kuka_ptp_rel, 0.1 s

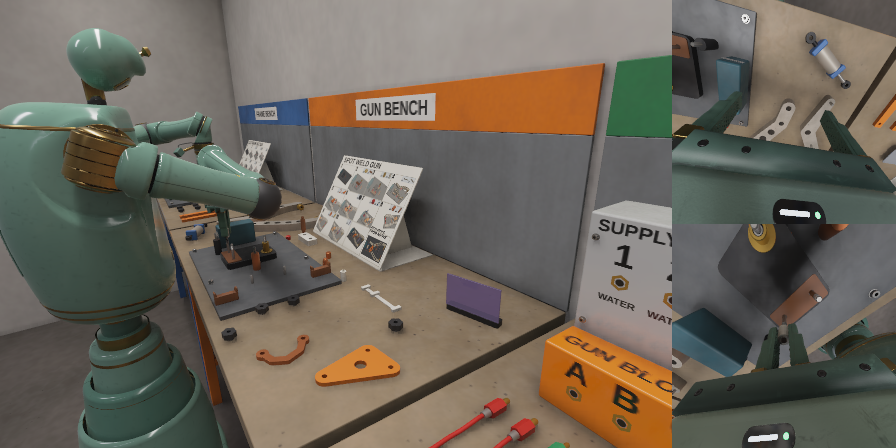R joints 73 1 -82 110 118 -132 2, 310 59 952, 0 0 -100, -50 -86 0, 14. L joints 98 76 -84 138 134 -116 101, 324 299 1044, 0 0 -100, 0 100 0, 110. Torso joints 341. Base. Camera 117 -1027 1287, 44 85 -30, 88 -48 -6

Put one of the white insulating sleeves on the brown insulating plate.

R: PTP_REL {A1 -0.40, A2 -0.05, A3 -0.13, A4 -0.14, A5 -0.52, A6 0.09, A7 -0.20}
R: GRIP(0.0)
